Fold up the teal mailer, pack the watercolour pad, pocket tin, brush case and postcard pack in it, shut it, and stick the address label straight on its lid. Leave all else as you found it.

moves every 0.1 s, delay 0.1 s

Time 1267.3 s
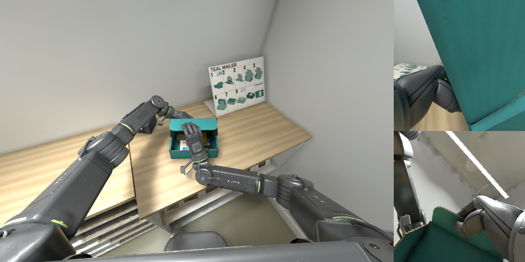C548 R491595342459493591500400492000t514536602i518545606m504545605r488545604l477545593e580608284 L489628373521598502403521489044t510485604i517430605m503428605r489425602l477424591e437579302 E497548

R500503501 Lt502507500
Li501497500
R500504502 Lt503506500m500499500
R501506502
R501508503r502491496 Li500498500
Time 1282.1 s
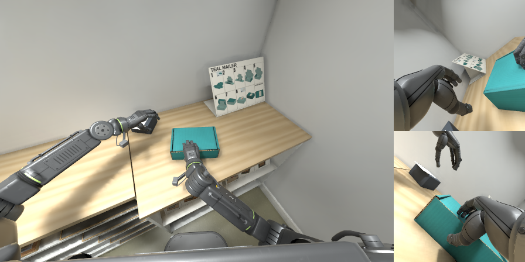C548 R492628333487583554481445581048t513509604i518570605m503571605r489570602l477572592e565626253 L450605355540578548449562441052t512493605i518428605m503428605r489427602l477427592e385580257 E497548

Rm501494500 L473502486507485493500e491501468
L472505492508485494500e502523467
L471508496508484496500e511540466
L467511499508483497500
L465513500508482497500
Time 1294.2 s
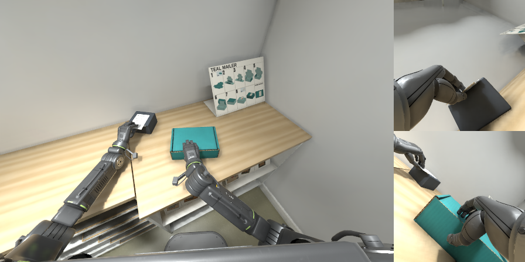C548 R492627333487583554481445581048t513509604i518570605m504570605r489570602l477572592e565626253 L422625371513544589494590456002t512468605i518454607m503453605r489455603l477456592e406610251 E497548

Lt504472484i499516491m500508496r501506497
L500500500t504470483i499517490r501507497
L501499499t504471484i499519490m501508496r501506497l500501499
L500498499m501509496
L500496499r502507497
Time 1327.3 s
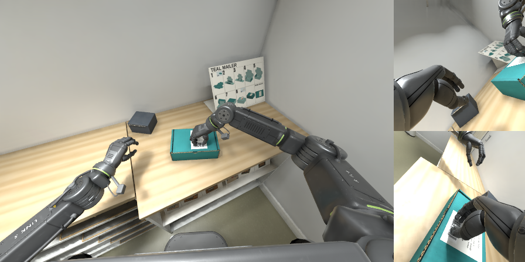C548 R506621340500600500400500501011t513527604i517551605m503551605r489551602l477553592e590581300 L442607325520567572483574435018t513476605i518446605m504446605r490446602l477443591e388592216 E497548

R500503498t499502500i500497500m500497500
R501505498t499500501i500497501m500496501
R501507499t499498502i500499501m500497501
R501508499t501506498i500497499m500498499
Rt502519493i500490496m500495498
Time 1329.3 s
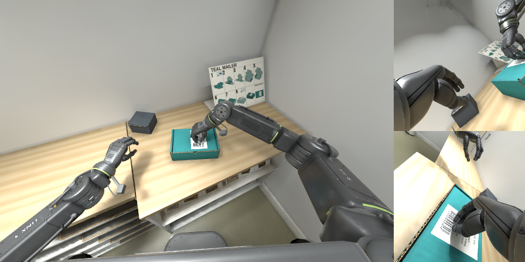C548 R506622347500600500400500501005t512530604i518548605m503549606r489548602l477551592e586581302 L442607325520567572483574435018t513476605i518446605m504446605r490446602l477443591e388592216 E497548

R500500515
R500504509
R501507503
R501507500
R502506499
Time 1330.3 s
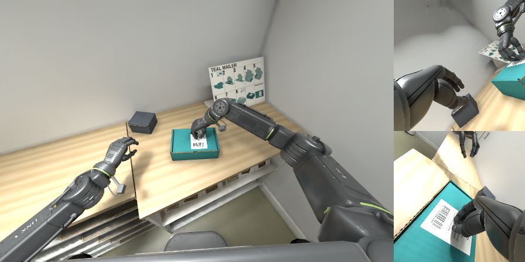C548 R506622352500600500400500501005t512531604i518548605m503549606r489548602l477551592e582580304 L442607325520567572483574435018t513476605i518446605m504446605r490446602l477443591e388592216 E497548

R500500515
R500504509
R501506503
R501506500
R501505499
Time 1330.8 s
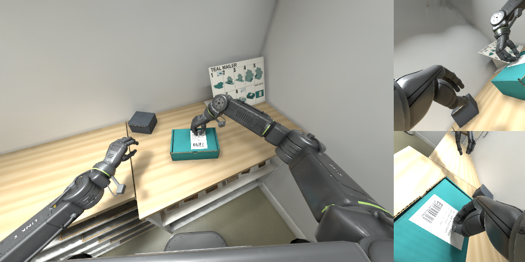C548 R506622357500600500400500501005t512531604i518548605m503549606r489548602l477551592e579580305 L442607325520567572483574435018t513476605i518446605m504446605r490446602l477443591e389592216 E497548

R501503499e500498501
R500497501
R500492504
R499492511
R499494516
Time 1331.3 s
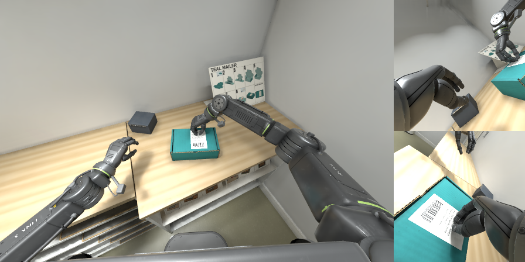C548 R505621358500600500400500501005t512530604i518548605m503549606r489548602l477551592e578578306 L442607325520567572483574435018t513476605i518446605m504446605r490446602l477443591e388592216 E497548

R499500514
R500503508
R501506503
R501507501
R501506500
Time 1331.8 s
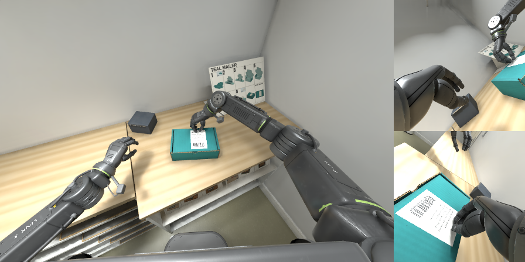C548 R505622362500600500400500501005t512530604i518548605m503549606r489548602l477551592e575578307 L442607325520567572483574435018t513476605i518446605m504446605r490446602l477443591e388592216 E497548

R501503500
R502498501
R502493502
R502492502
hold
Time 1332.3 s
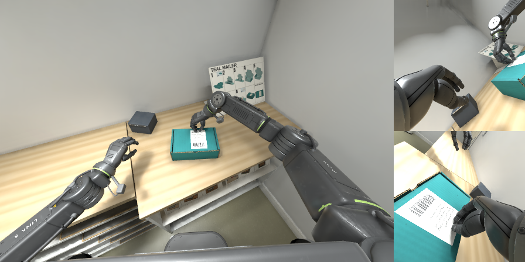C548 R505621363500600500400500501005t512530604i518548605m503549606r489548602l477551592e574578308 L442607325520567571483574435018t513476605i518446605m504446605r490446602l477443591e388592216 E497548

hold
hold
hold
hold
R500490499t500495500i500505500m500505500r500506501l500505500 Lt500505500i500494500m500495500r500494500l500495500
R502481499t500489500i500511500m500511500r501508500l500507500 Lt500511500i500489500m500489500r500490500l500489500
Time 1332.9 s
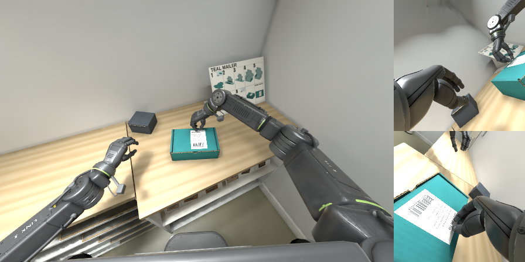C548 R505620363500600500400500501007t512530604i518549605m503549606r489549602l477551592e574577308 L442607325520567572483574435019t513477605i518445605m504445605r490445602l477443591e388592215 E497548

R510472496501502503500t500484500i500516500m500513499r501513500l500512500 Lt500516500i500484500m500486500r500485500l500484500
R520470492502505506500t500482500i500518500m500515500r500515500l500515500 Lt500518500i500482500m500485501r500482500l500486500
R534474487502509510500t500481500i500518500m500517500r500518501l500518499 Lt500519499i500482500m500483500r500481500l500487498
R545479483502512512500t500481500i500518500m500517501r500521500l500517498e559504472 Lt500518499i500482500m500480500r500482500l500488496
R552484481502513514500t501483500i500517500m500519500r500520500l500515496 Lt500515498i500487499m500483499r500485500l500490495
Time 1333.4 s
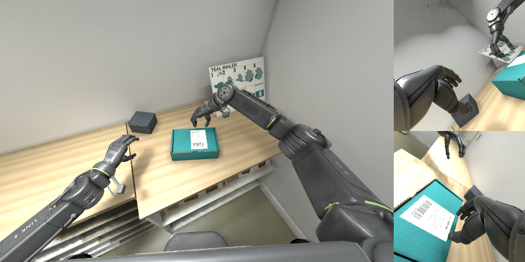C548 R513609360492600503401492509056t512505605i518575606m503573606r490573603l477574592e588576303 L442607325520567572483574435070t513502605i518419606m504421606r490419602l477421590e389592215 E497548

R555485481502514515500t500484498i500512499m500517499r500514499l500511496 Ll500491496
R555486480502514515500t500490498i500507499r500508500l500508496 Li500497499
R554486480502514515500i500504499r500505500l500506497 Lt500501500m500499500l500499499
R554486480503514515500m500502500r500504500 Ll500499500
R554486480503514515500
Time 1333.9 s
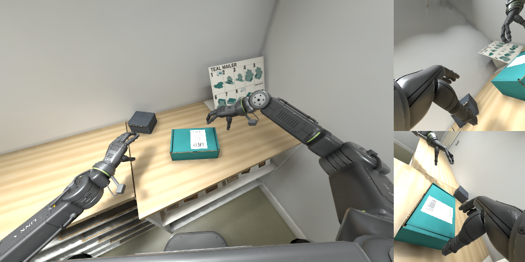C548 R534603353473596510408471527081t512490603i518588605m503589605r490589602l477587586e611577285 L442606325520567572483574435081t513511603i518414605m503410605r490410602l477413586e388592216 E497548

R554489479503515513500e543485445
R555492478504517511500
R556494477504518510500
R555495477504517509500
R548495480504515507500
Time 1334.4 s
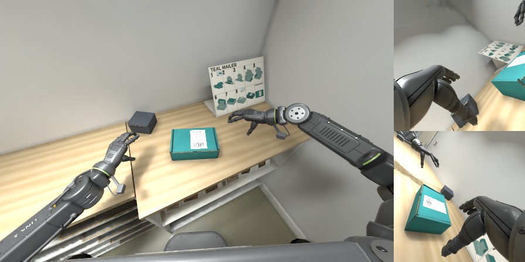C548 R555600345461589523423455544081t512489603i518588605m503590605r490590602l477588586e627569262 L442606325520567572483574435081t513511603i518414605m503410605r490410602l477412586e388592216 E497548

R538497484503512505500
R523498490
R511499495500504501500
hold
hold
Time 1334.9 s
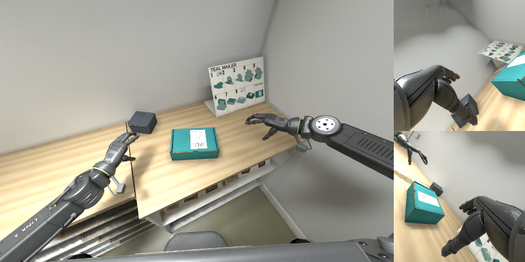C548 R565599342460587530430450551081t512489603i518588605m503590605r490590602l477588586e631560253 L442607325520567571483574435081t513511603i518414605m503410605r490410602l477412586e388592216 E497548

hold
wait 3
L499500499
R500499498
hold
hold
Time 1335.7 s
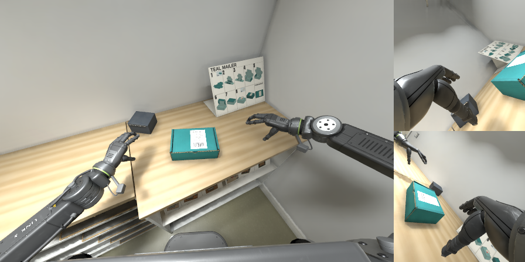C548 R565599342460587529430451551081t512489603i518588605m503590605r490590602l477588586e631560253 L441607325520567572483574435081t513511603i518414605m503410605r490410602l477412586e388592216 E497548

hold
hold
hold
hold
hold
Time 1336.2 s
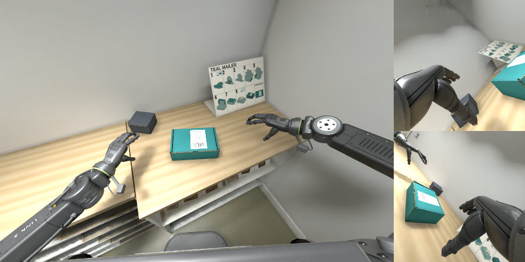C548 R565599342460587529430451551081t512489603i518588605m503590605r490590602l477588586e631560253 L441607325520567572483574435081t513511603i518414605m503410605r490410602l477412586e388592216 E497548

hold
hold
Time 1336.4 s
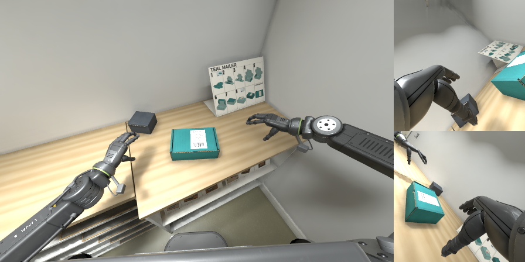C548 R565599342460587529430451551081t512489603i518588605m503590605r490590602l477588586e631560253 L441607325520567572483574435081t513511603i518414605m503410605r490410602l477412586e388592216 E497548

hold
hold
hold
hold
hold
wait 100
done
